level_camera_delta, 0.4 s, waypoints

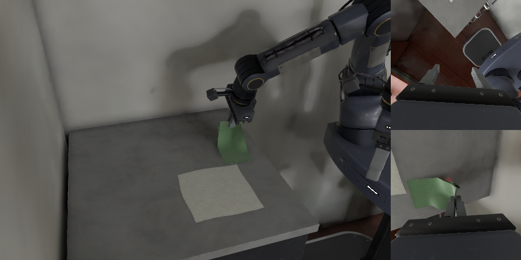R 114 542 879, -12 91 41, -26 -42 87, 4. L 358 409 520, -1 100 0, 56 0 83, 80. Camera 1506, 0 55 84, 100 -1 0

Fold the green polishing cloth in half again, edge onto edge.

R508531474511500503496 L500500500
